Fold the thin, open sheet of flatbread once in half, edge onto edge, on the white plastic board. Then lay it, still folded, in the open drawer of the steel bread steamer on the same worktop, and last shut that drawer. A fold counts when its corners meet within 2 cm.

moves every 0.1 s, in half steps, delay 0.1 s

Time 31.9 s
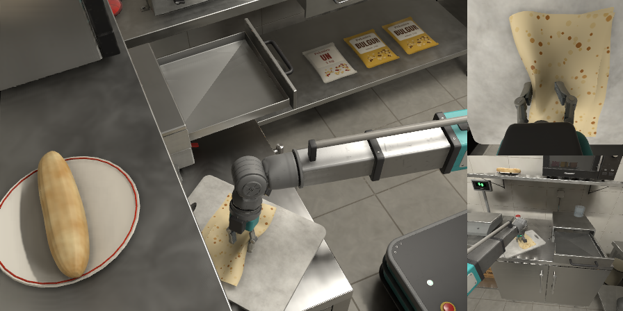C552 R484758388484595473413499549037e517712404

R492498503497500500490
R493500502497500500490
R492500503497500500490
R490500504499500501490
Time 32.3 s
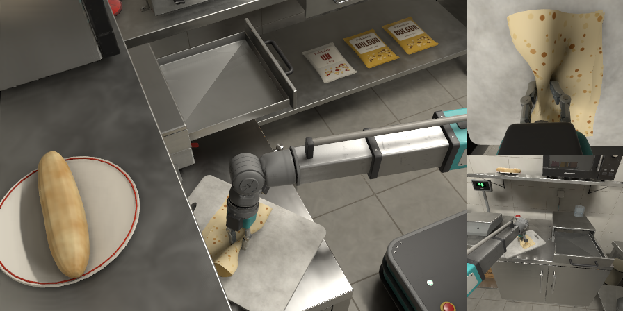C552 R483758389484594471413500549022e516712405

R489500506500500500490
R490500504500500500491
R493502502500500500493
R494502500500500500494
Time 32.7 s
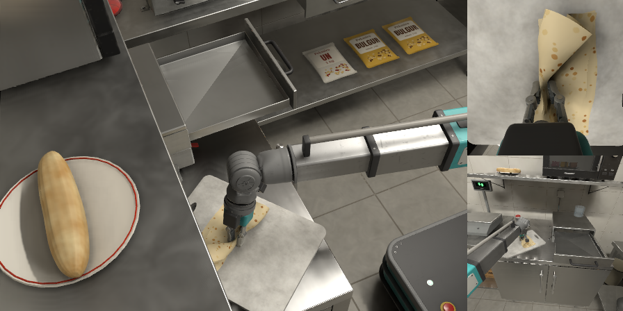C552 R481758390483594471413500549011e514712407

R494504500499500499495
R496504499499500499495
hold
R494502500501500499500
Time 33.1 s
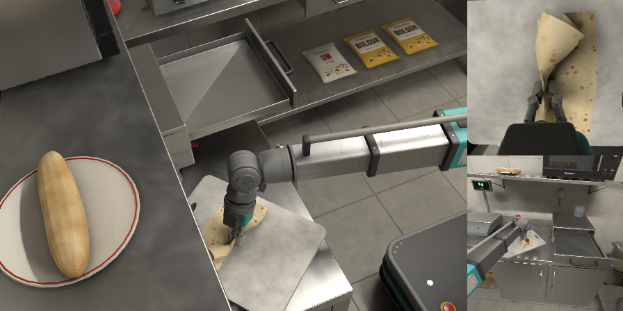C552 R481757390483594470413500549007e514712407

hold
hold
hold
hold
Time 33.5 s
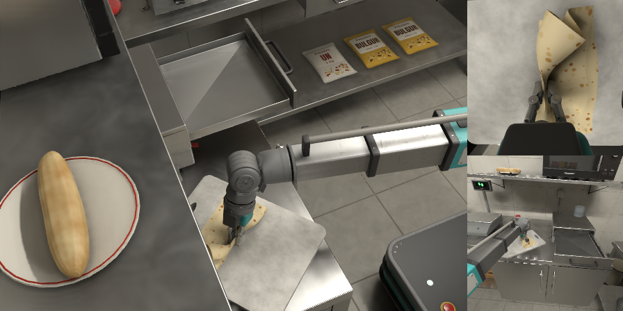C552 R481757390484594471413500549006e514712407

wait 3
R496492499e499492501
R496478499e499476501
R497458500e500464503
R501444501e503456506
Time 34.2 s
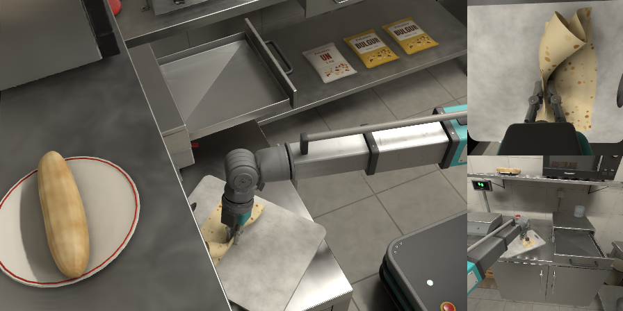C552 R480754390484594471413500549005e513709406

R501442501e506454506
R500446500e503456503
R500444500e501458501
R500444500e501456501
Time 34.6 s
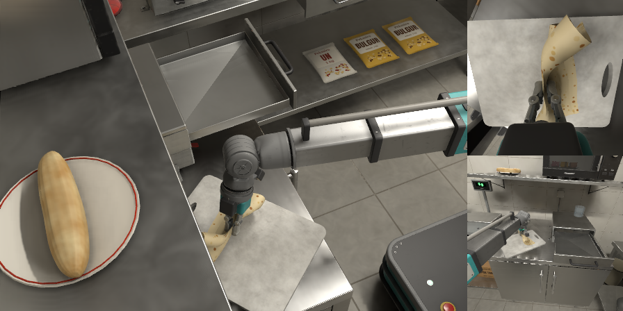C552 R480744390483594470413500549005e514699407

R501448501e501456499
R500460500e499460496
hold
hold
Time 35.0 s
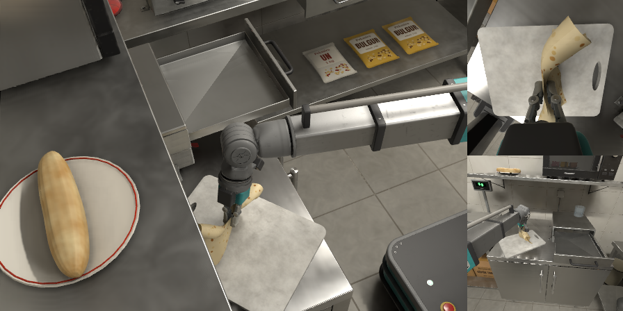C552 R481736390484594471413500549005e514690407

hold
hold
R501498501
hold
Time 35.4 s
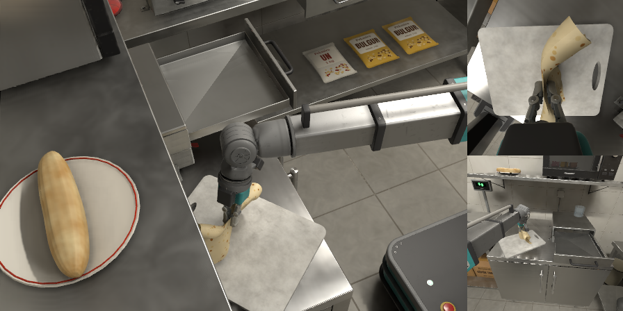C552 R480735390484594471413500549005e513689407

hold
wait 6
R504500504507502510500
R507500510516504518500
R512496517524508527500
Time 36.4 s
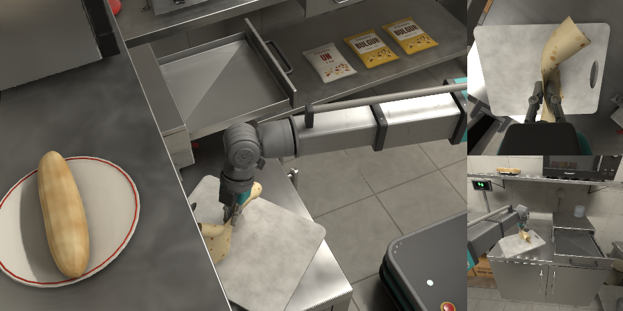C552 R481735391479594475413494550005e515689406

R513492524530510532500
R517486531533512535500
R519478538534516533500
R522474546536520529500
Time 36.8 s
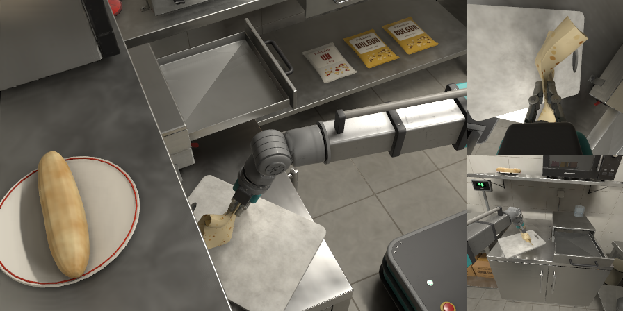C552 R484733397456590499423463552005e528689402

R525472555536524524500
R528468563534528522500
R529462567533530524500
R529456573533530524500
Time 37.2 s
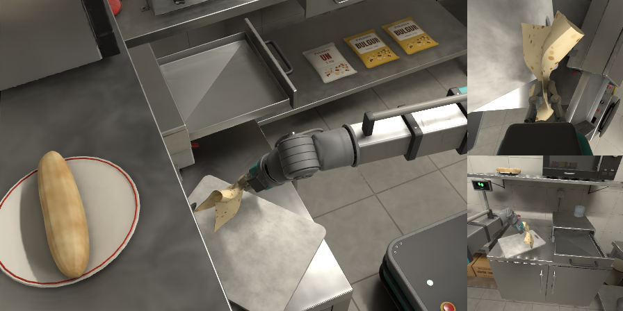C552 R489728407445579527439440551005e541689399

R528452577533530524500
R522448586531530525500
R513448593529528525500
R496456602523522519500
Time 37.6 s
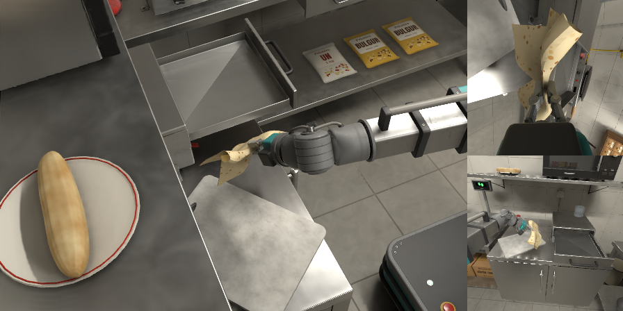C552 R496716427442556559466417544004e549689402

R480468606517518514500
R469480604509514508500
R462490602506510506500
R458494604503508503500
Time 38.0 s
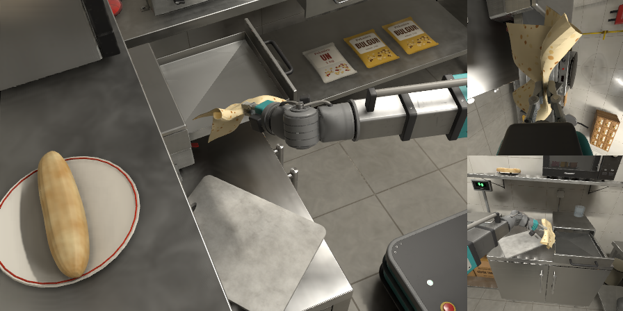C552 R491710450445544571479410539004e544689415

R455496604503508500500
R455496601501508499500
R453496603500508500500
R455496601501508501500
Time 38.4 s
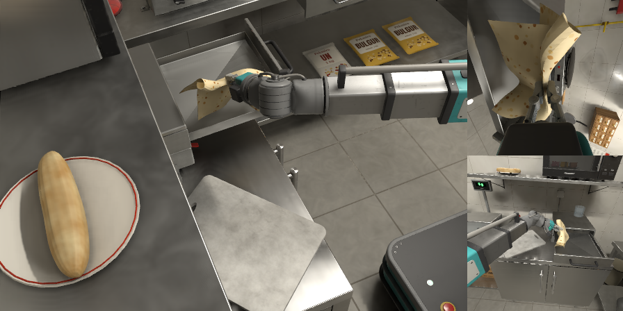C552 R481710473449542575481410538004e533689432

R458496598501508501500
R460498590501506501500
R464498577501506501500
R473498560
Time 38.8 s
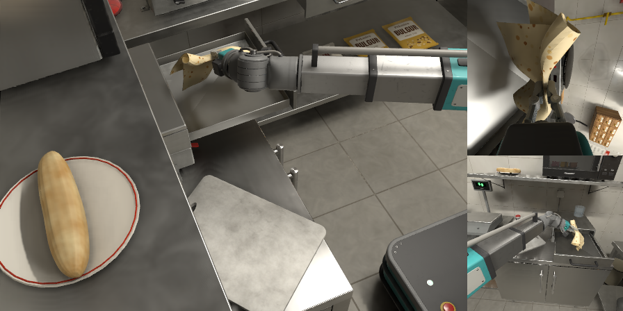C552 R472709494453541578484409538004e522689450

R484498540501502501500
R493498518
hold
R500500500
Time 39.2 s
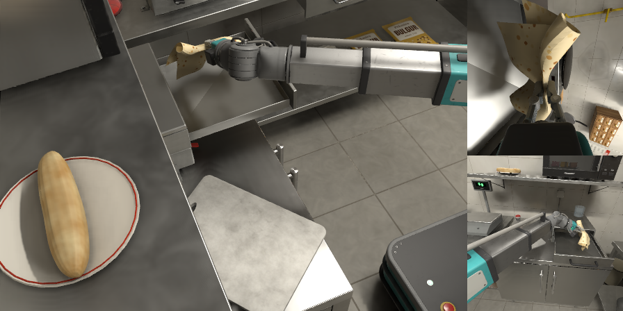C552 R469709502454541579485409538004e516689458

hold
hold
hold
hold
